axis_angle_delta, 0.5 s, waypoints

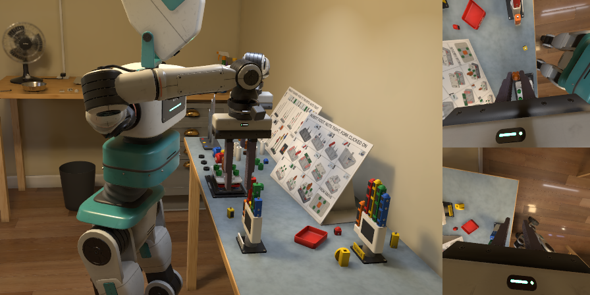R 430 -331 1118, 0 0 -100, -90 -44 0, 36. L 368 82 1084, -1 1 -100, -90 -43 0, 21. Base. Camera 640 -1334 1553, -23 92 -32, 96 26 5

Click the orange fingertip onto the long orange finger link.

right position: 0.0 0.0 0.0; rotation: -0.31 -0.95 -0.03 0.4
left position: 3.8 -13.7 2.7; rotation: -0.20 -0.58 -0.79 1.1; gripper: 0.0
base: 0.0 0.0 0.0
